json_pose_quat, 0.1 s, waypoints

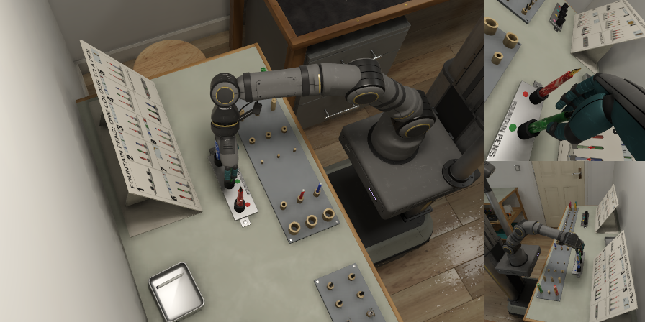R 561 -22 964, 0 -1 -100, 34 94 -1, 21, tips 13 23 104, 18 56 106, 4 56 105. Base. Camera 776 476 2148, -19 -39 -90, -92 38 3
{"arm": {"position": [0.561, -0.022, 0.964], "rotation": [0.002, 0.175, 0.985, -0.003], "gripper": 0.021, "thumb": [0.013, 0.023, 0.104], "index": [0.018, 0.056, 0.106], "middle": [0.004, 0.056, 0.105]}, "base": [0.000, 0.000, 0.000]}

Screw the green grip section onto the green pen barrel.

{"arm": {"position": [0.560, -0.024, 0.964], "rotation": [-0.002, 0.085, 0.996, 0.000], "gripper": 0.022, "index": [0.018, 0.057, 0.105], "middle": [0.003, 0.057, 0.105]}, "base": [0.000, 0.001, 0.001]}
